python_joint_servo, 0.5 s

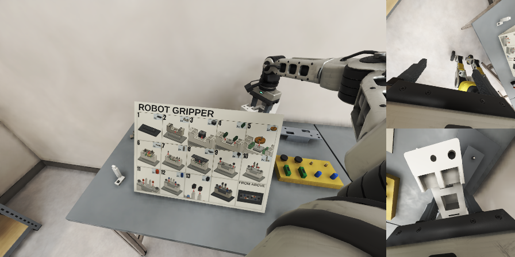R joints 93 69 -110 55 -79 77 77, 441 -587 104, 0 0 -100, 100 -4 0, 56. L joints 149 71 -115 121 122 -108 51, 299 300 363, 0 0 -100, 0 -100 0, 110. Torso joints 474. Base. Head -31 41. Camera 112 -44 505, 64 -39 -66, -52 -85 0
right.servo_j([1.616, 1.201, -1.913, 0.954, -1.378, 1.337, 1.338])
right.gripper.move(0.056)
left.servo_j([2.609, 1.243, -2.001, 2.104, 2.136, -1.890, 0.883])
left.gripper.move(0.110)
torso.move(0.474)
base.move(0.000, 0.000, 0.000)
head.move(-0.549, 0.720)

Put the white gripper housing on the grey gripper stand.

right.servo_j([1.533, 1.030, -1.897, 0.777, -1.320, 1.308, 1.943])
right.gripper.move(0.046)
left.servo_j([2.610, 1.245, -2.001, 2.106, 2.136, -1.891, 0.883])
